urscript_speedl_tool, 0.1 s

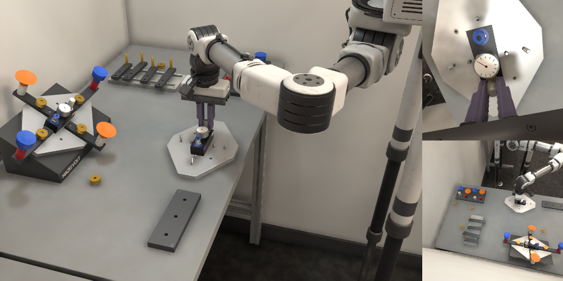R -18 653 1042, 0 100 0, -96 0 29, 12. Base. Camera 1573, 0 56 83, 100 1 0

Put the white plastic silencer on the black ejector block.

speedl(in_tool([0.000, 0.001, -0.007, 0.00, 0.00, 0.00]), a=5)
rq_move(254)
set_base([0.000, 0.000, 0.00])
